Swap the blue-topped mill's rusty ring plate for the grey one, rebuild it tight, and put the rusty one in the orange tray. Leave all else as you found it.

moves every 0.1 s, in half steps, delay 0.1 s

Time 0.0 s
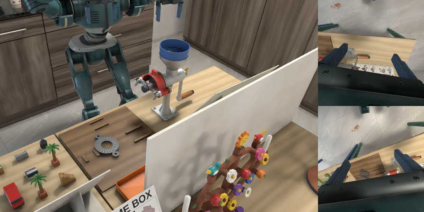C538 R446629560501600500585499552110e380609551 L521636593501600500585499553110e544614658

hold
L508500506
L521500514e503492524
L537500524e505484542
L550500533e505484551
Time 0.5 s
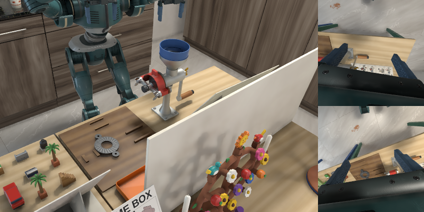C538 R446629560501600500585499552110e380609551 L524636595501600500585499553110e544614660

L547500531e504486547
L536500522e501486535
L520500511e498490521
L508500504
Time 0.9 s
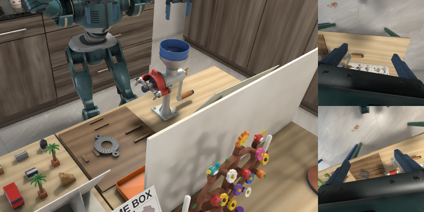C538 R446629560501600500585499552110e380609551 L533636601501600500585499553110e545610670

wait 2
B501500500
B507498502
B517495505
B528491508
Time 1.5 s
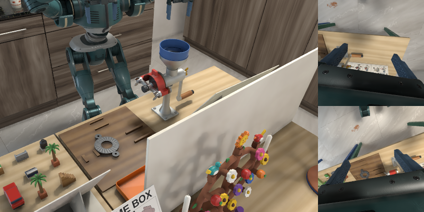C538 R447629559501600500585499552110e380609550 L534636601501600500585499553110e545610670

B538488511
B547485513
B554483515
B559482517
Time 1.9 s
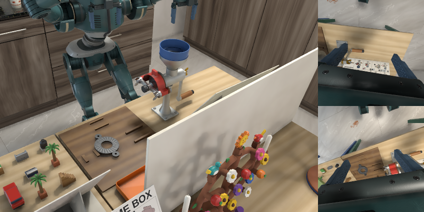C538 R454629544501600500584499555110e388609532 L540636588501600500583499556110e549610658

B562481518
B562481518
B561482517
B557483516
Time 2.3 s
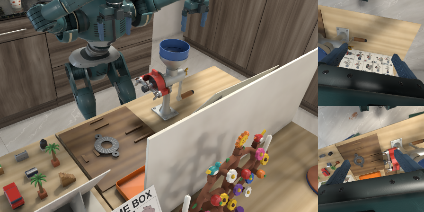C538 R468629519501600500581499559110e402609504 L551636568501600500580499560110e556610638

B550484514
L499498503 B543486513
B534490510
B525493507
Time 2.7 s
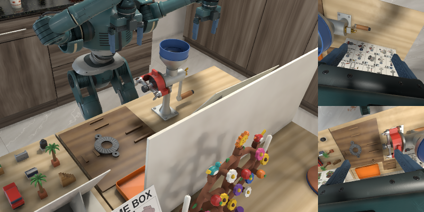C538 R480629498501600501578499563110e416609480 L562636550501600501577499564110e563610621

B514496504
hold
hold
hold
